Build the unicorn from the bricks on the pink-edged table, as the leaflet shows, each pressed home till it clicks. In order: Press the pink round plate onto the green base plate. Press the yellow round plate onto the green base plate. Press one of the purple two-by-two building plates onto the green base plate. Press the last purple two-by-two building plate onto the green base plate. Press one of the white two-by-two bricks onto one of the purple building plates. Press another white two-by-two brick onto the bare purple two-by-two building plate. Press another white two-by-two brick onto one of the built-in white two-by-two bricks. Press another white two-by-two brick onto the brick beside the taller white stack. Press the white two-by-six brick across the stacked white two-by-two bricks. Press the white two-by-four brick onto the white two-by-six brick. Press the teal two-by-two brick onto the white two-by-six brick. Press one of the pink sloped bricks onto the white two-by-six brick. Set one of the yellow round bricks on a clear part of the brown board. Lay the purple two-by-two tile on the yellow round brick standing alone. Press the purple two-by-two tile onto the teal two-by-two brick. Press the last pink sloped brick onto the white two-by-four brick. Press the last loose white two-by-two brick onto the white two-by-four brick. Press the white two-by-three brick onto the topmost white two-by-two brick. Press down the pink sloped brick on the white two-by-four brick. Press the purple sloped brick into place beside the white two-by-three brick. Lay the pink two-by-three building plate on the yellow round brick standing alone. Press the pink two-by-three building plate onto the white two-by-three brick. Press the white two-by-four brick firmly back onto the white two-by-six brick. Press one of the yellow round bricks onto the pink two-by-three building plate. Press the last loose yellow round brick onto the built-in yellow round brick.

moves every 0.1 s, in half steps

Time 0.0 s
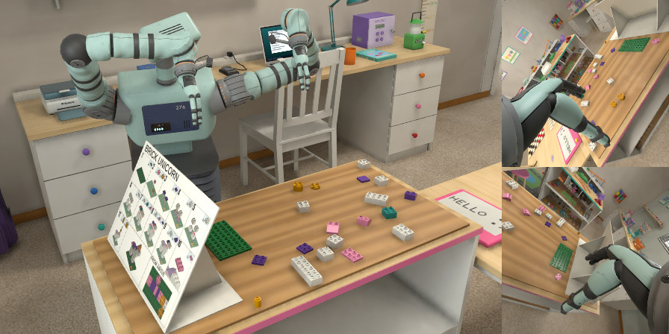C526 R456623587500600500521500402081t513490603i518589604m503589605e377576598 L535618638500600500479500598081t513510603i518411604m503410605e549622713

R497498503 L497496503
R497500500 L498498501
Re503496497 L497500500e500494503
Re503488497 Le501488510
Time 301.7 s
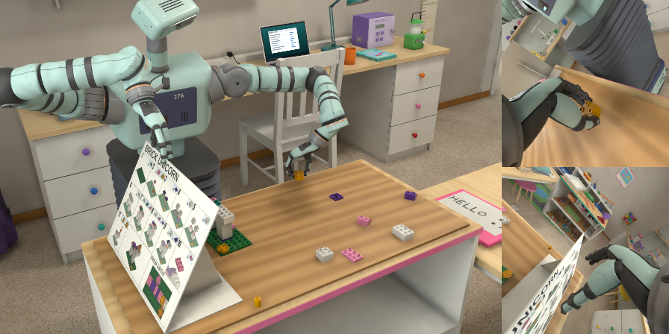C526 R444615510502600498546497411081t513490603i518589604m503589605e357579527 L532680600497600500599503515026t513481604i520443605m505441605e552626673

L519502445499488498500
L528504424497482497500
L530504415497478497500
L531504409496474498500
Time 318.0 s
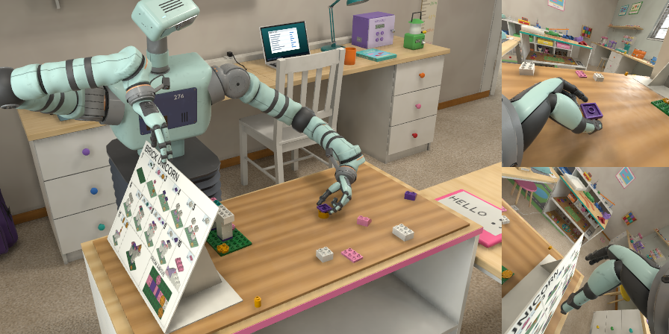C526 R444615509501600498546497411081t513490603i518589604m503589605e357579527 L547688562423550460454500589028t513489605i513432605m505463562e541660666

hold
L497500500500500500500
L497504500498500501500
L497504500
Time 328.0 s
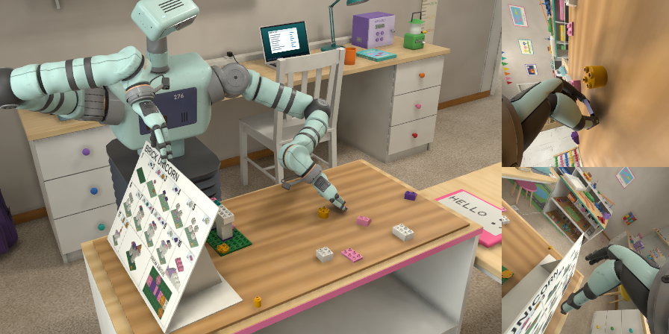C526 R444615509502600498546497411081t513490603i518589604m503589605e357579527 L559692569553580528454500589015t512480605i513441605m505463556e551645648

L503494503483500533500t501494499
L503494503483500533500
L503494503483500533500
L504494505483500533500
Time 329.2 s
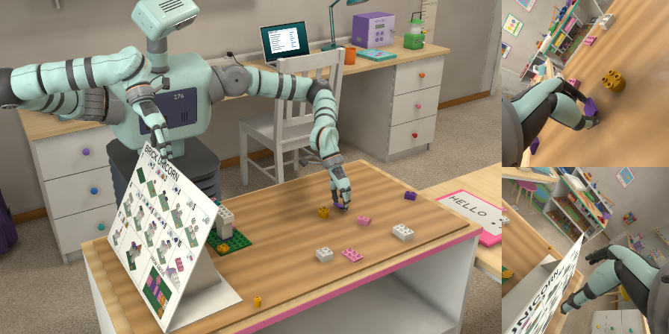C526 R444615509501600498546497411081t513490603i518589604m503589605e357579527 L559692570504600502454500589016t512480605i513440605m505463556e553634663

L501498502495500512500
L503498503488500523500
L504498505485500528500
L504500505483500533500
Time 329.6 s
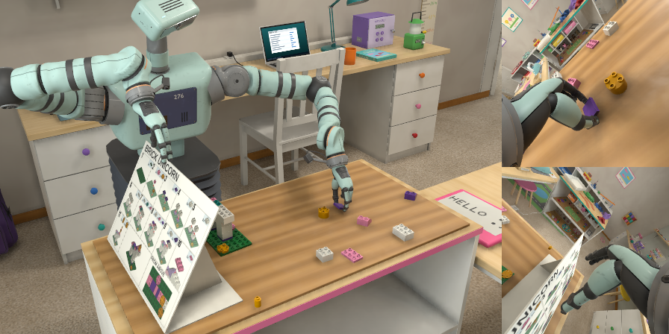C526 R444615509502600498546497411081t513490603i518589604m503589605e357579527 L560692570490599495454500589016t512480605i513440605m505463556e553632666

L504500505483500533500
L504498505482500531500
L503498503485500528500t501496499i500504499
L503498503487500524500
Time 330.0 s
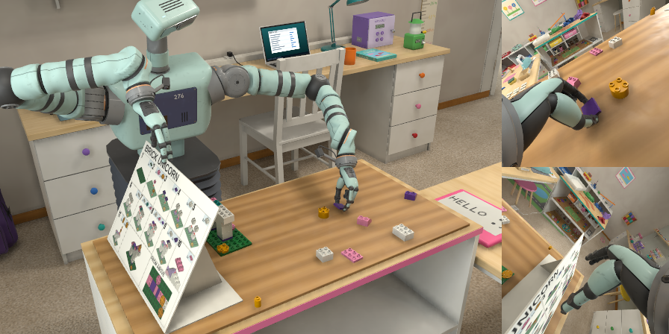C526 R444615509502600498546497411081t513490603i518589604m503589605e357579527 L560692570467593483454500589012t512478604i513442605m505463556e552632669

L501498502491500518500
L498496501495500509500
L497494503
L496490501502500496500
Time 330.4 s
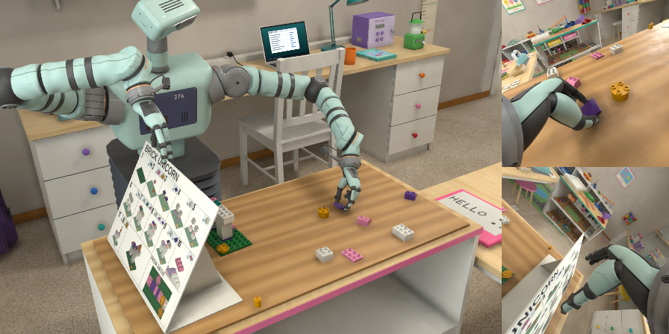C526 R444615509501600498546497411081t513490603i518589604m503589605e357579527 L560692570459589479454500589014t513479604i513441605m505463556e552634670

L494482500507500486500
L494476500512500480500
L493470498514500473500
L493470498515500469500
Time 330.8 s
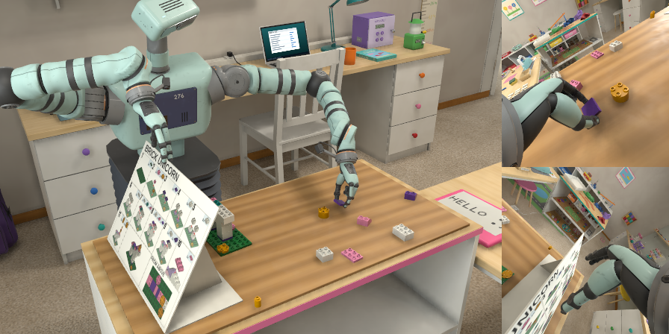C526 R444615509501600498546497411081t513490603i518589604m503589605e357579527 L560688570472595486454500589016t513480605i512440605m505463556e553628668

L492472499517500467500
L493474498515500469500
L494478500512500474500
L496484501510500481500
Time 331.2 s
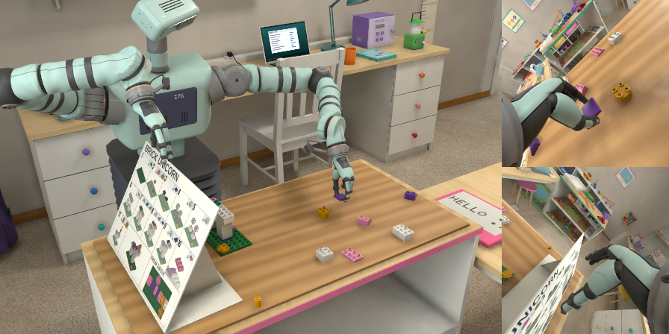C526 R444615509501600498546497411081t513490603i518589604m503589605e357579527 L560683570494600497454500589016t513480605i512440605m505463556e554625665

L497490500507500489500
L497494500503500495500
hold
hold
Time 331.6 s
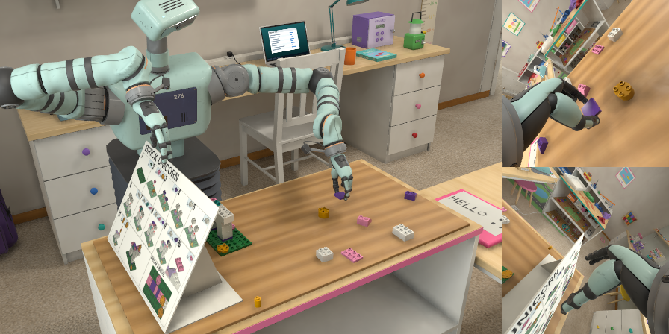C526 R444615509501600498546497411081t513490603i518589604m503589605e357579527 L560682570500600500454500589016t513480605i512440605m505463556e554625664

hold
hold
L483490499500504500500
L465482493500512500500
L439472486500522497500
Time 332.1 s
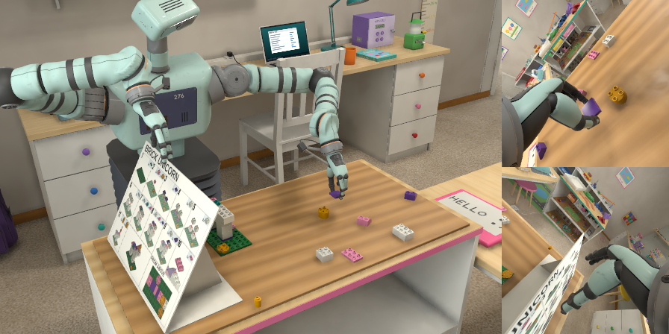C526 R444615509501600498546497411081t513490603i518589604m503589605e357579527 L555680568500600500460500591016t513480605i512440605m505463556e555624663

L415466480500534497500
L404462476500542500500
L400462474500548500500
L397464474499554498500
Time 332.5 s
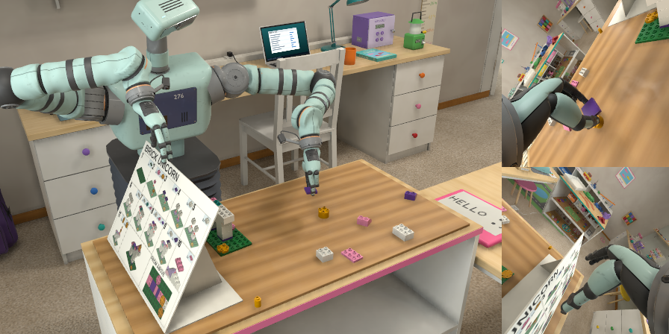C526 R444615509501600498546497411081t513490603i518589604m503589605e357579527 L534673563502600500491500600016t513480605i512440605m505463556e555625658

L398466476499556498500
L400468477500556500500
L401472476500558500500
L400474474499558498500
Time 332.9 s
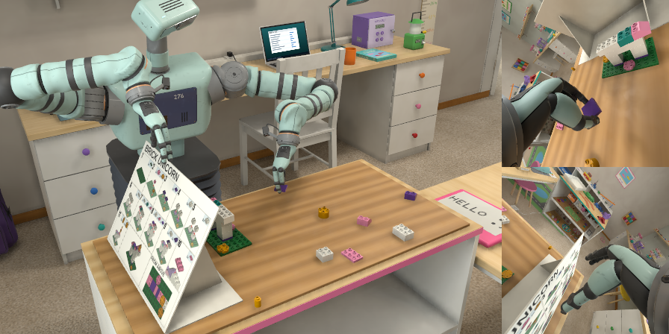C526 R444615509501600498546497411081t513490603i518589604m503589605e357579527 L512667557503600499534500594016t513480605i512440605m505463556e555629645

L397476474499556498500
L396480475500556500500
L396484475498554501500
L396486475498550501500
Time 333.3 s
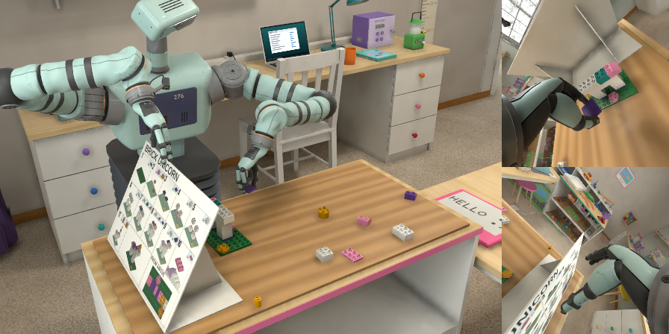C526 R444615509501600498546497411081t513490603i518589604m503589605e357579527 L490664551503600497569500572016t513480605i512440605m505463556e551633627

L396488475498546501500
L408494478497536500500
L423502483497526500500t499493499
L451508491498516501500
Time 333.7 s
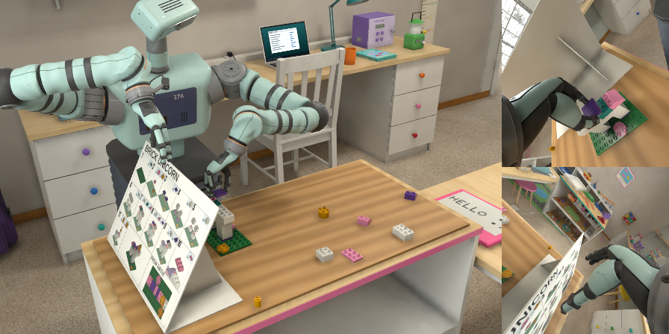C526 R443615509502600498546497411081t513490603i518589604m503589605e357579527 L471664546503600495585500553016t512480605i512440605m505463556e543635609

L476510497
L492506499
L498500501
hold
hold
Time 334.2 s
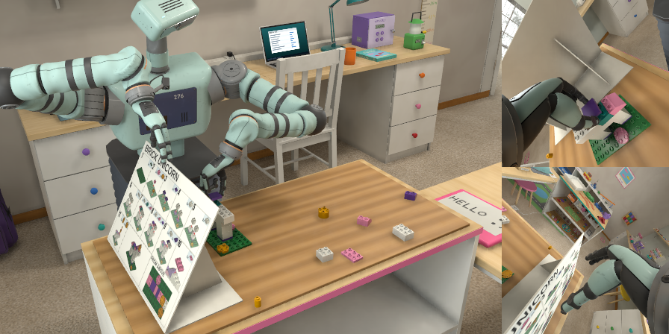C526 R444615509502600498546497411081t513490603i518589604m503589605e357579527 L469665546502600495586501552016t511480605i512440605m505463556e541637607

L497504503
L494512502503498500500
L497514503
L500512503
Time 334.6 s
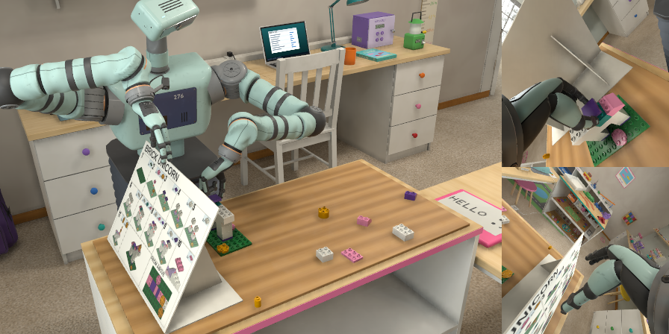C526 R444615509502600498546497411081t513490603i518589604m503589605e357579527 L468668546502600496585500552016t511480605i512440605m505463556e540639607

L500510503
L498508501
L498504501
L500500503
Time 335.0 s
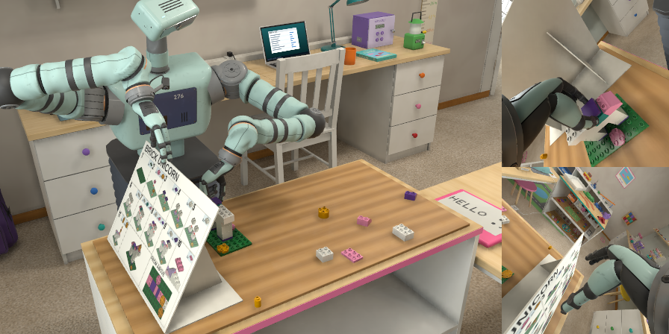C526 R444615509502600498546497411081t513490603i518589604m503589605e357579527 L468670546502600496585500552016t511480605i512440605m505463556e540640607

L501500502t502493498
hold
L500500503
hold
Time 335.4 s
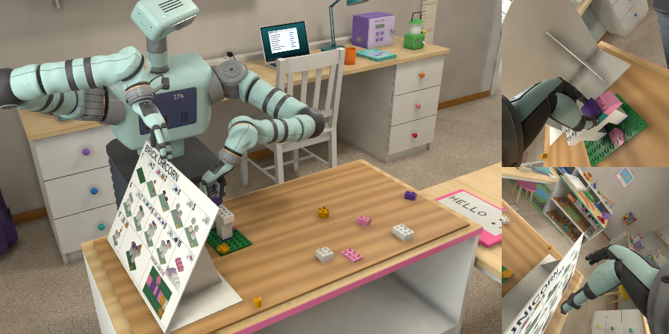C526 R444615509502600498546497411081t513490603i518589604m503589605e357579527 L468670546502600496585500552016t512480604i512440605m505463556e540640607

hold
L500496503
L500494503
hold
L501496502
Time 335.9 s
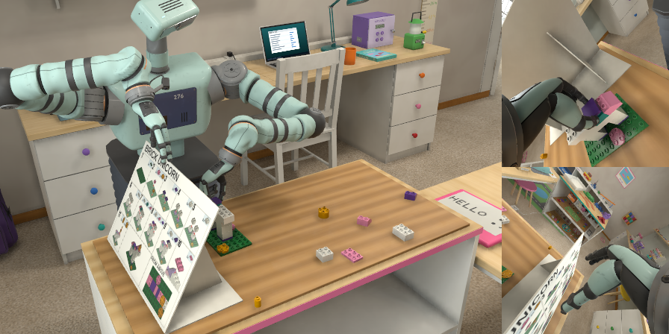C526 R444615509502600498546497411081t513490603i518589604m503589605e357579527 L469670546502600496585500552016t513480604i512440605m505463556e540640607

L501498502
L500502503
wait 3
L500500503t501487497i502514497
Lt501486497
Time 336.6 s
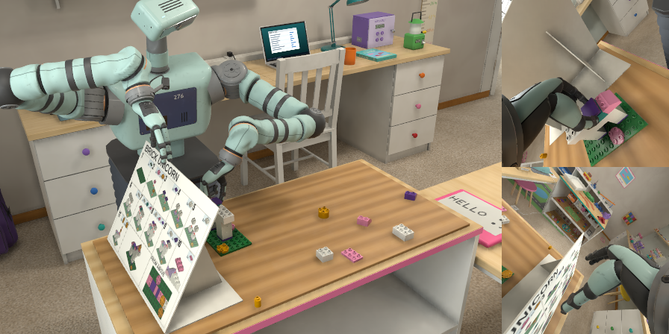C526 R444615509502600498546497411081t513490603i518589604m503589605e357579527 L469670546502600496585500552016t512480604i512440605m505463556e540640608

Lt500496499i500505499
Lt500501500i500499500
L501498502t500502500i500498500
L501496502t500502500i500498500
L500490503t500503500i500498500
L498484501t500506500i500495500m500500501e497500497
L498478501t501505500m500500503
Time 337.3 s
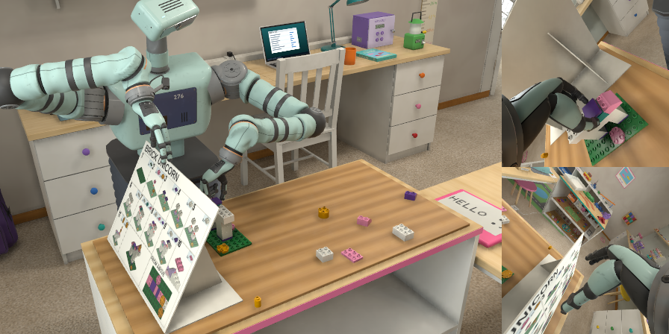C526 R444615509502600498546497411081t513490603i518589604m503589605e357579527 L469669546502600496585500552020t512483604i512437605m505463556e540640607

L500474503t501504500i501498500m500500504
L500474503m500500504
L500478503m500500503
L498486501m500500502
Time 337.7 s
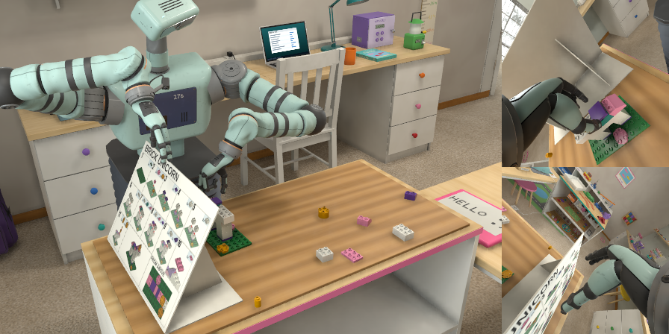C526 R444615509502600498546497411081t513490603i518589604m503589605e357579527 L469664546502600496585500552026t513487604i513434605m505464561e541637607

hold
hold
hold
Lt504499501i500496500m500500501
Lt524487499i501483499m499501513
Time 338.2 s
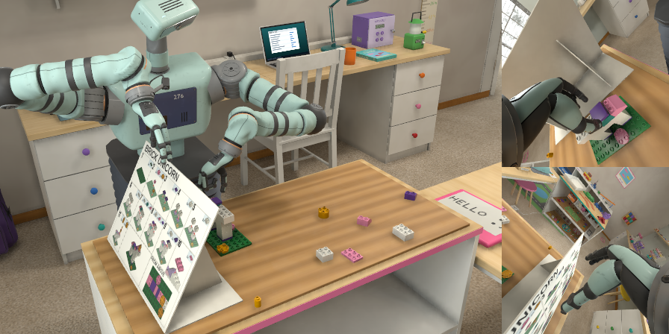C526 R444615509502600498546497411081t513490603i518589604m503589605e357579527 L469664546502600496585500552026t513487604i513433605m505464562e541636606

Lt541468489i504466492m498476538
Lt541451474i506458483m498432537
Lt519443463i507465480m499414513
Lt495452466i506479484m500434489
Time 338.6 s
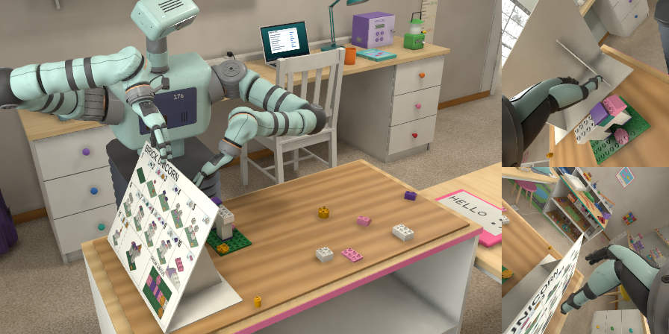C526 R444615509502600498546497411081t513490603i518589604m503589605e357579527 L469664546502600496585500552032t562433576i520386588m503392602e541636606

Lt485471480m501470484
Lt489488492i501499500m500493494
Lt495504504i495518515m500518510
Lt495517510i492546524m500558512
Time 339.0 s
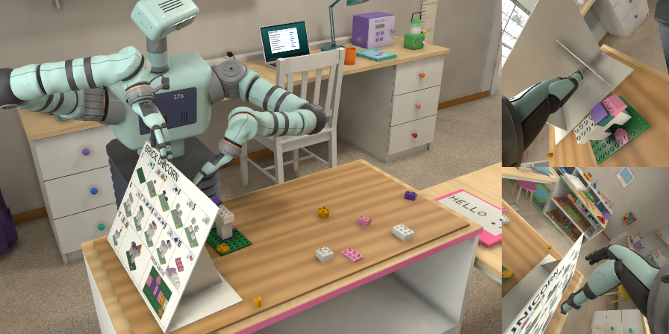C526 R444615509502600498546497411081t513490603i518589604m503589605e357579527 L469664546502600496585500552015t548417566i519391593m503388598e541636606

Lt487530510i493567519m501580484
Lt477537502i498560506m502564462
Lt476533495m502530462
Lt484521496i501515497
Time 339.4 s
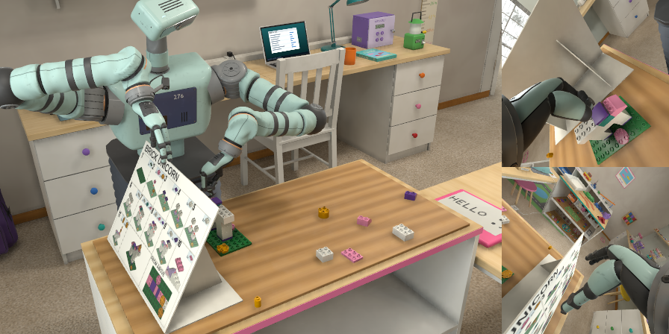C526 R444615509502600498546497411081t513490603i518589604m503589605e357579527 L469664546502600496585500552000t525456570i515457605m505463567e541636606

Lt491510496i500505499m500501493
Lt497503499
L501500502t499501499
L501504502504500502500t499501499
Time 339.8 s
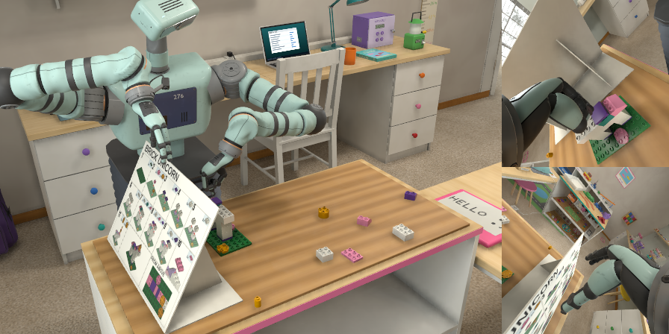C526 R444615509502600498546497411081t513490603i518589604m503589605e357579527 L469664546502600497585500552000t519462568i514459605m505463563e541636606

L500506500t499501499
L500506500504500502500
L501508502t499500500
L501512502t499500500
